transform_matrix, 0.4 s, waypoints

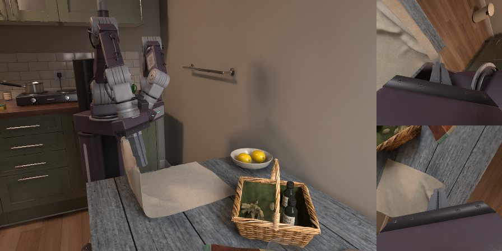R 399 -451 970, 24 -1 -97, -10 -100 -1, 3. L 200 -242 969, -46 -25 -85, -89 17 43, 2. Camera 819 -1084 1297, -37 89 -27, 92 38 -1
right matrix: 0.967 -0.095 0.236 0.399 -0.095 -0.995 -0.014 -0.451 0.237 -0.009 -0.972 0.970; gripper: 0.003
left matrix: -0.038 -0.889 -0.456 0.200 -0.954 0.168 -0.248 -0.242 0.297 0.425 -0.855 0.969; gripper: 0.002

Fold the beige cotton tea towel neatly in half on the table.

right matrix: 0.965 -0.095 0.243 0.450 -0.096 -0.995 -0.009 -0.387 0.242 -0.015 -0.970 1.016; gripper: 0.005
left matrix: -0.081 -0.945 -0.318 0.248 -0.976 0.139 -0.166 -0.180 0.201 0.297 -0.933 1.016; gripper: 0.000
